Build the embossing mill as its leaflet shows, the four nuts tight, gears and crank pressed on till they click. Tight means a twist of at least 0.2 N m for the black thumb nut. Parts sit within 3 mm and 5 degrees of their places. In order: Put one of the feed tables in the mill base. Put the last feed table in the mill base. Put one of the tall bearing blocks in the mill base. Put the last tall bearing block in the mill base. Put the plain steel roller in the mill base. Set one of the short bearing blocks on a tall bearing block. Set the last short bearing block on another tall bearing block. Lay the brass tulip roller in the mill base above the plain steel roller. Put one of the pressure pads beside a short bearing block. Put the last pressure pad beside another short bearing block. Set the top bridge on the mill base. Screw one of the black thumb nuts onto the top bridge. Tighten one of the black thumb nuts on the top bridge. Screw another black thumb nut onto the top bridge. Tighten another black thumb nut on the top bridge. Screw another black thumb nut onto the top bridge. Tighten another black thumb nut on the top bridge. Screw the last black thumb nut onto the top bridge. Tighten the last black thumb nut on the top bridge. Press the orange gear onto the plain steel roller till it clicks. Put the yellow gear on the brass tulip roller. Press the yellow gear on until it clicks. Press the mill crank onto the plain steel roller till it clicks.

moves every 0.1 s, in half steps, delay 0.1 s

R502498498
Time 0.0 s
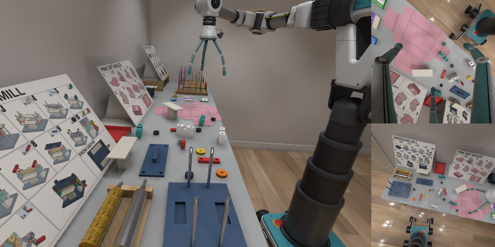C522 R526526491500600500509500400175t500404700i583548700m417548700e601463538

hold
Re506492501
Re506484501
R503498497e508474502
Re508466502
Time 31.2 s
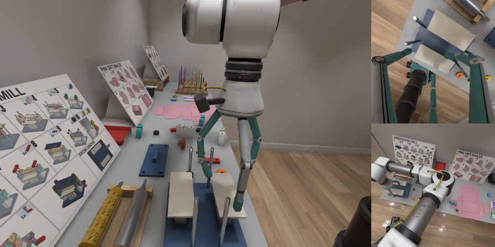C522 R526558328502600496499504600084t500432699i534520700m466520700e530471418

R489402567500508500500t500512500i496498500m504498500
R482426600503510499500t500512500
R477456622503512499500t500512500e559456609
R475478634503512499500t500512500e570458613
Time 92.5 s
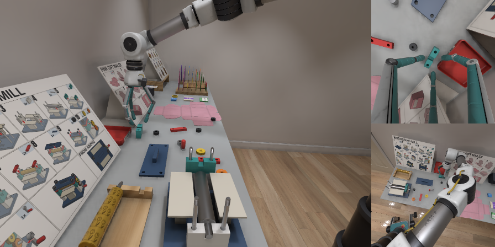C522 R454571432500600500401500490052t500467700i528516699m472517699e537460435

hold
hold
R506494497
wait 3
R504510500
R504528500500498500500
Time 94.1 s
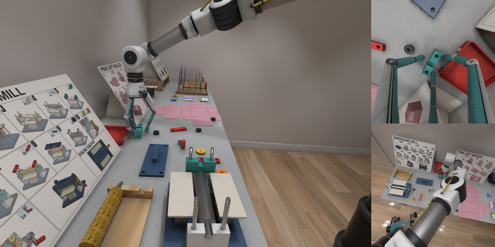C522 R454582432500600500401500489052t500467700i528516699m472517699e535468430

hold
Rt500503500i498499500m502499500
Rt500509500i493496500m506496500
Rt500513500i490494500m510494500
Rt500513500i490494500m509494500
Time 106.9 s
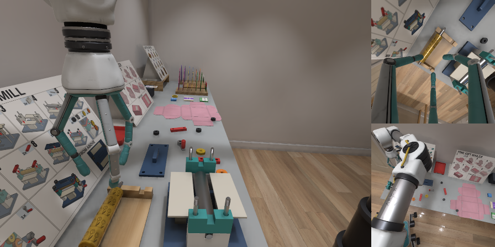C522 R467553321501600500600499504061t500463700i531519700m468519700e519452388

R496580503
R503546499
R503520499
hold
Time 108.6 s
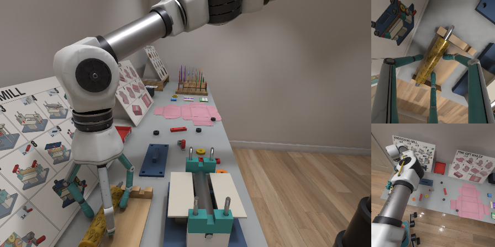C522 R464581322500600500600500496061t500463700i531519700m468519700e521469380

hold
Rt500515500i486491500m515491500
hold
hold
Rt500508499i492495499m506495499
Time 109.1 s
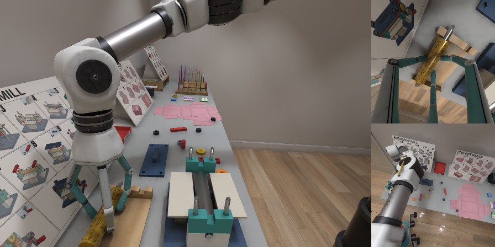C522 R464581322500600500600500497039t500473700i522513700m479513700e521469380

Rt500513498i491492498m507493498
Rt500517496i489490496m509490496
Rt500521494i490488495m510488495
Rt500524492i490486494m510486494
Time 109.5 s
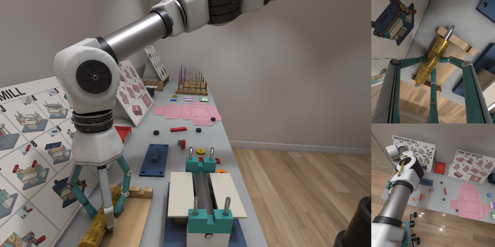C522 R464581322500600500600500496033t500474701i517512700m482512700e521469380

Rt500527491i491485494m510485494
hold
hold
hold
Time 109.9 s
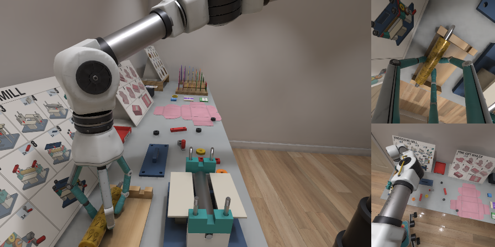C522 R464582322500600500600500497031t500475700i516512699m483512699e521469380

hold
R504492500
R504490500
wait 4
R505472498
R505452498
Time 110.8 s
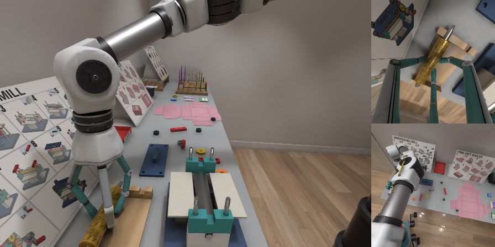C522 R464581322500600500600500496031t500474700i516512699m483512699e521469380

R504434497
R503426499e492456514
R503418499
R503418499
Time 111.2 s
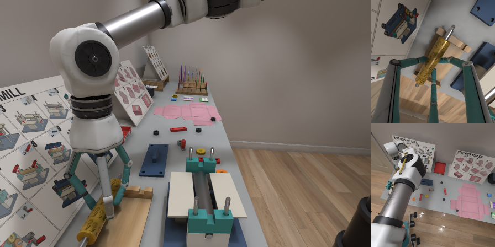C522 R464574322500600500600500496031t500475700i516512699m483512699e520464383

R503418499
R504420500
R507422499
R509422500
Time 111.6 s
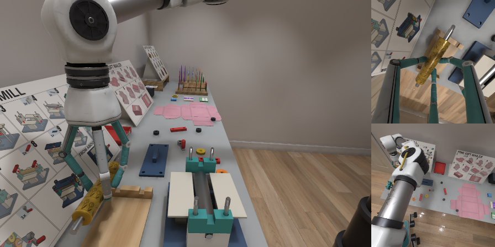C522 R464562322500600500600500496031t500475700i516512699m483513699e519457386

R517424502500498500500
R526426503
R547432505
R569438508501498498500
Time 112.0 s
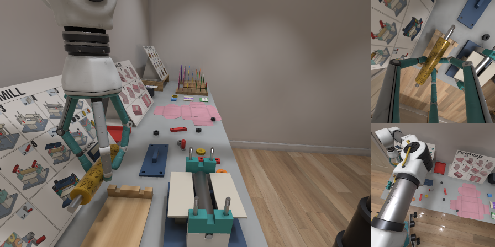C522 R466551322500600500600500497031t500475700i516512699m483513699e519450390

R598454512501496498500
R621468516
R638482518500494500500
R644488519
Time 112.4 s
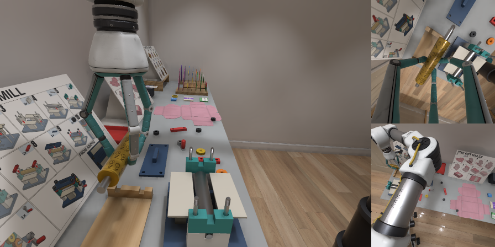C522 R479544324500600500600500499031t500475700i516512699m484512699e520444399

R648494521500494500500e516478554
R644502519501494498500
R632524517
R613548514
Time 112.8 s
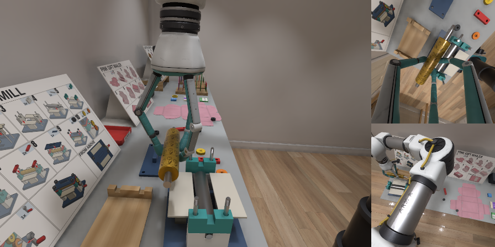C522 R501544327499600500600501502031t500475700i516512699m484513699e523441408

R581564510501498498500
R549566506
R524548502
hold
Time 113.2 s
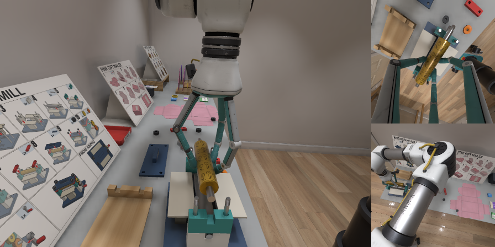C522 R515553329500600500600500503031t500475700i516512699m484513699e523444410

R505506498
hold
hold
hold
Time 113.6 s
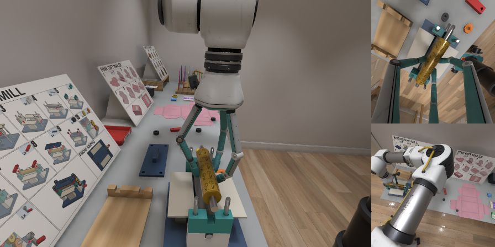C522 R516557329500600500600500503031t500475700i516512699m484513699e523446409

hold
hold
R501496498
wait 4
R502506501497500501500
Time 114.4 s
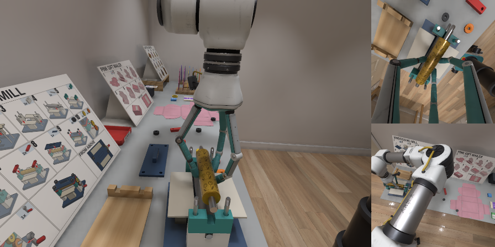C522 R516557329500600500600500503031t500475700i516512699m484513699e523446409

R502518501
R501524503
R502524501
R503522499
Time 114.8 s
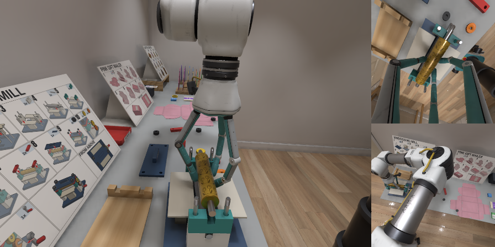C522 R516560329500600499600500503031t500475700i516512699m484513699e523448409

R503520499
R503514499
hold
hold
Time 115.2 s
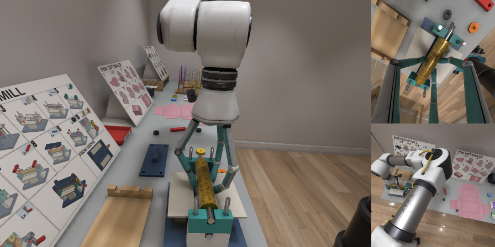C522 R516564329500600499600500503031t500475700i516513699m484513699e523450409

hold
hold
R503498499t500502500i501499501m499499501
Rt500501500i500500501m500500501
Rt500499500i501500500m499500500
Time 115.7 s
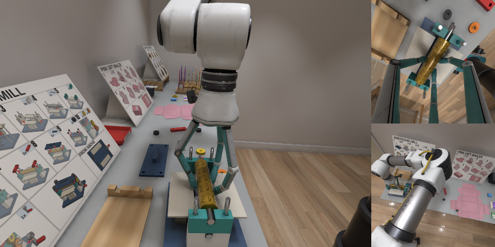C522 R516564329500600499600500503033t500474700i516513699m483514699e523450409

R503494499t500499499i501500499m499500499
R503470499t500499499i502500499m498500499e502482508
R504438505500496500500t500498500i503501500m497501500e506468522
R506406522500482500500t500493500i511503500m490503500e514450546
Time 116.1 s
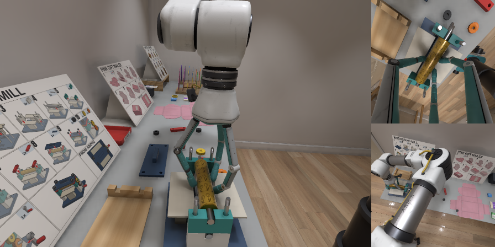C522 R516562329500600499600500503037t500472700i518515699m482515699e523450409

R511394547500464500500t500489499i514505500m487505500e528448574
R515410581500438500500t500493499m489504500e543458601
R520438609500416500500e558472620
R523466629502400501500i502500500m498500500e571490630
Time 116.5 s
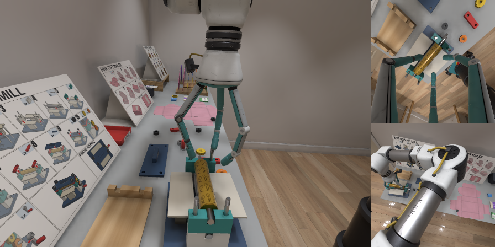C522 R517548338500600498597500524061t500462699i531519699m469519699e526442418

R524484636502394501500e579498627
R525494639502390501500
R523498638502390501500
R523504638502388501500
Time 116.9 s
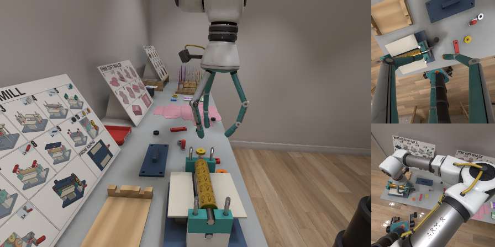C522 R520545359500600499568501573062t500462699i532519699m468519699e538440438

R519514636502392501500
R522544619502404501500
R521580596502422501500
R518612562502446501500
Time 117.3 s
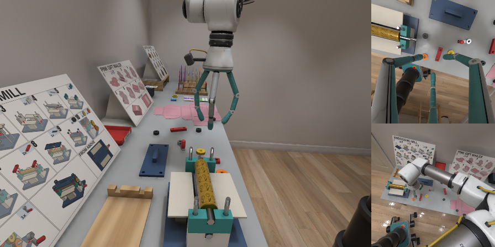C522 R523549380500600499519501598062t500462699i532519699m468519699e555444455

R511628534
R506620515502486501500
R504602505
R503564499
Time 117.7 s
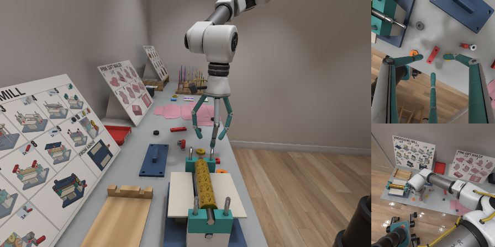C522 R525568386500600500501500600062t500462699i532519699m468519699e556448456

R503534499e496518495
hold
hold
R503498499
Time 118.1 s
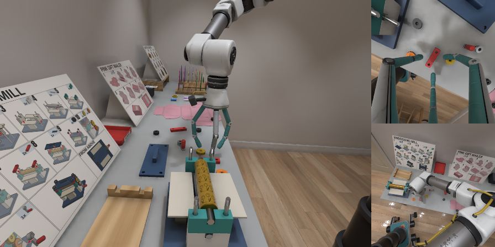C522 R525575386500600500501500600062t500462699i532519699m468519699e553451454

hold
R503500499
R504522502
R504544505
R504556505
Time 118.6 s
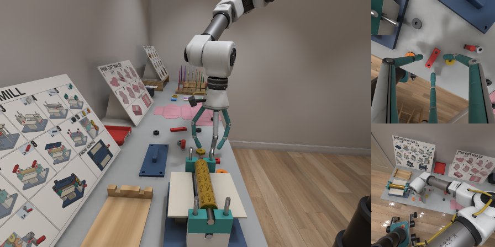C522 R525576386500600500501500600062t500462699i532519699m468519699e553452454

R504554502
R503536499
hold
hold
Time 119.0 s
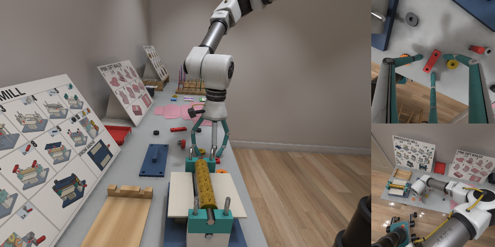C522 R525584387500600500501500600062t500462699i532519699m468519699e550455451

hold
hold
Rt500502500i498499500m502499500
Rt500508500i494496500m507496500
Rt500511500i490494500m510494500
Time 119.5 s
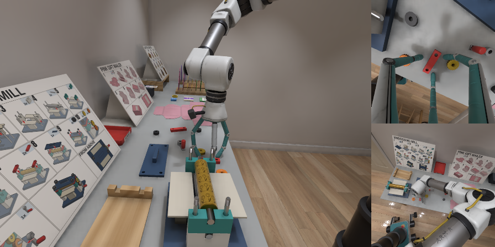C522 R525585387500600500501500600060t500463699i532518699m469518699e550455451

Rt500511500i490494500m510494500
Rt500511500i490495500m510494500
Rt500511500i491495500m509495500
Rt500502500i497498500m503498500
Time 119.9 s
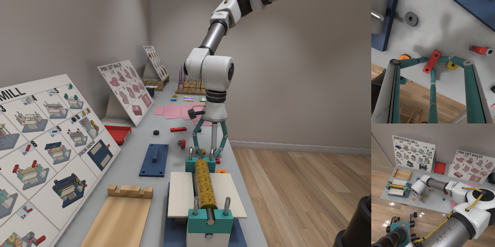C522 R525585387500600500501500600030t500479699i519511699m482511699e550455451

Rt500505498i493495497m507495497
Rt500506498i493495497m507494497
Rt500509498i493495498m507495498
Ri497496500m504495499
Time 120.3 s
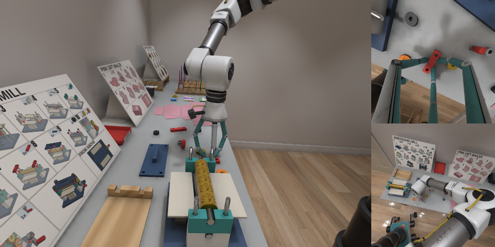C522 R525585387500600500501500600021t500480699i513509697m487509698e550455451

Ri499496500m502495500
Ri499495499m501494499
Rt500507498i499494499
hold
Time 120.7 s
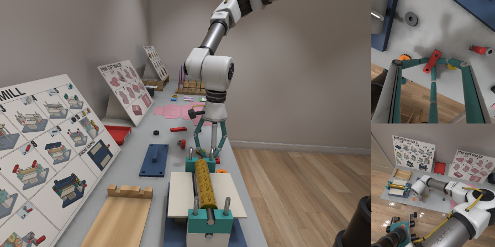C522 R525585387500600500501500600020t500481699i512509698m488509698e550455451

R503494499
R503472499i500494499m500493499
R503444499t500507498i496496498m504496498
R503408499
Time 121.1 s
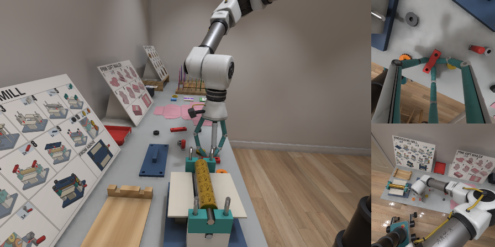C522 R525583387500600500501500600020t500480699i512509698m488508698e550455451

R504382497
R503366495
R501362485e537470529
R497374460501498498500
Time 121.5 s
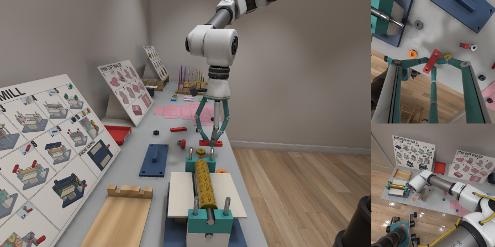C522 R525565387499600499501501600020t500480699i512509698m489509698e557450457

R493392430
R489422398
R488450375502498501500
R488472364502498501500e399486402
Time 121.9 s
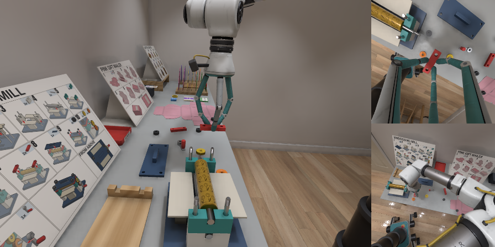C522 R523549376500600500500500600020t500480699i512509698m489509698e554446455

R488484359500498500500e399486388
R489488357
R487490356498498499500
R487490356
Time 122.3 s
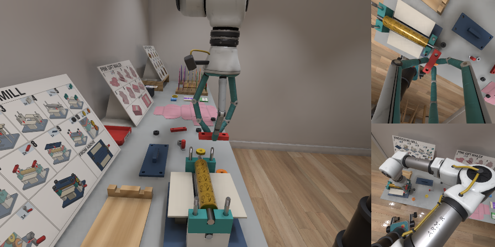C522 R521547354500600500499500600020t500480699i512509698m489509698e538444438

R487492356499498502500
R486492358499498502500
R486490358e452500371
R488490364
